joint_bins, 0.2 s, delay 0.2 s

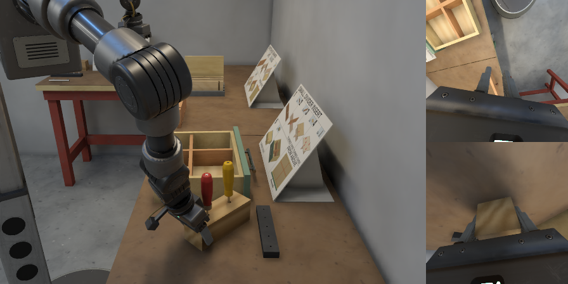R joints 41 74 -116 105 9 -25 81, 300 -474 850, 39 9 -92, -22 98 0, 70. L joints 115 21 -113 132 -68 4 -132, 413 167 1188, 9 5 -99, -49 87 0, 26. Torso joints 939. Base. Camera -64 -1140 1469, 48 77 -42, 85 -53 0

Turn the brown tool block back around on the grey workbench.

130 119 123 134 134 103 153 139 127 128 128 128 128 127 128 60 130 128 128 128
